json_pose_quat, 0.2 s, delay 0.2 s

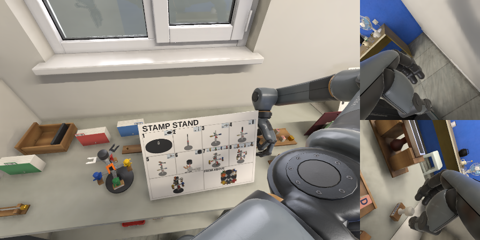R 277 -504 72, 1 42 -91, -100 3 0, 34, tips 17 21 124, 26 72 124, 6 72 124, -13 41 66. L 378 445 262, 0 0 -100, 91 -42 0, 42, tips 16 -18 123, 26 -76 124, 6 -76 124, -13 -40 67. Base. Camera 120 -40 622, 61 -35 -72, -49 -87 0
{"right": {"position": [0.277, -0.504, 0.072], "rotation": [0.155, -0.679, 0.702, 0.151], "gripper": 0.034, "thumb": [0.017, 0.021, 0.124], "index": [0.026, 0.072, 0.124], "middle": [0.006, 0.072, 0.124], "ring": [-0.013, 0.041, 0.066]}, "left": {"position": [0.378, 0.445, 0.262], "rotation": [0.001, -0.843, -0.539, -0.002], "gripper": 0.042, "thumb": [0.016, -0.018, 0.123], "index": [0.026, -0.076, 0.124], "middle": [0.006, -0.076, 0.124], "ring": [-0.013, -0.040, 0.067]}, "base": [0.000, 0.000, 0.000]}

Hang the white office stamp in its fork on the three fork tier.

{"right": {"position": [0.278, -0.503, 0.058], "rotation": [0.153, -0.679, 0.702, 0.149], "thumb": [0.017, 0.022, 0.123], "index": [0.025, 0.072, 0.124]}, "left": {"index": [0.026, -0.077, 0.124]}}
